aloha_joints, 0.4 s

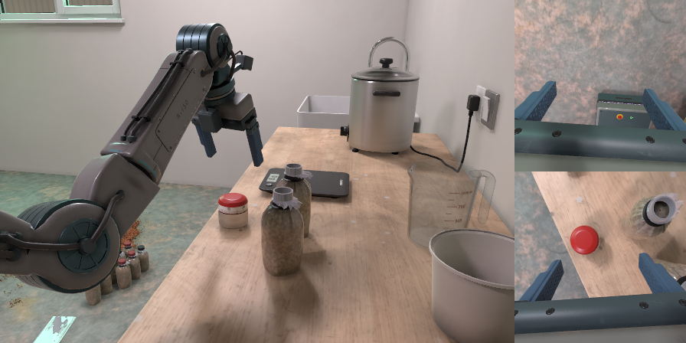R joints 54 31 70 20 -105 6, 733 -551 170, 34 -12 -93, -33 -94 0, 96. L joints 48 0 68 0 -116 0, 725 239 22, 0 0 -100, 0 -100 0, 110. Torso joints 734. Camera 8 -755 396, 92 20 -33, 21 -98 0
[0.837, 0.000, 1.185, -0.002, -2.019, -0.001, 1.00, 0.951, 0.546, 1.227, 0.346, -1.841, 0.099, 0.88, 0.734]

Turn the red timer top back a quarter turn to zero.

[0.837, 0.000, 1.186, -0.001, -2.019, -0.001, 1.00, 0.980, 0.417, 1.128, 0.113, -1.800, 0.403, 0.83, 0.734]
